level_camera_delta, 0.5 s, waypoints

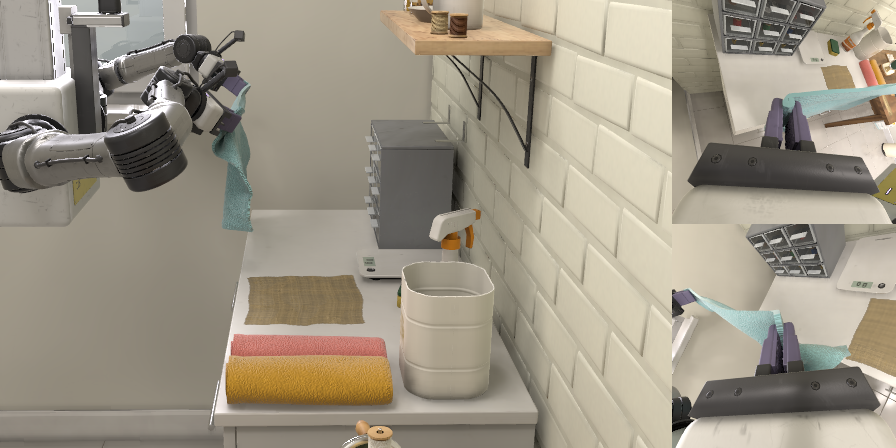R -207 338 1835, 58 42 69, 58 39 -72, 4. L -229 343 2292, 74 50 -45, -36 -27 -89, 8. Base. Camera 1481, 0 29 96, 100 -1 0

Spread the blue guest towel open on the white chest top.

R501501499499500500501 L498503502500499500499 B500500500
